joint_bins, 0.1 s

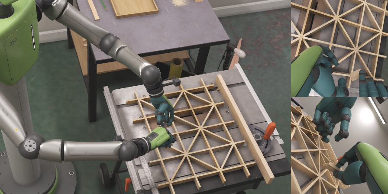R joints 62 16 -61 53 116 -33 -89, 752 12 116, 53 39 -75, 10 85 51, 0, tips 15 39 125, 16 56 126, 6 45 62, -10 43 56, -22 42 51. L joints 53 15 -39 77 36 -83 126, 708 65 125, 36 -74 -57, -30 -67 68, 19, tips 17 -23 107, 17 -71 107, 6 -43 74, -10 -40 66, -22 -39 59. Camera 998 -1004 1636, -22 60 -77, 90 43 8

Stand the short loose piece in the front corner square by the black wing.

135 126 120 122 120 124 133 1 128 128 128 128 128 128 128 128 128 128 128 128 128 128 128 126 131 129 133 129 126 128 51 128 128 128 128 128 128 128 128 128 128 128 128 128 128 128
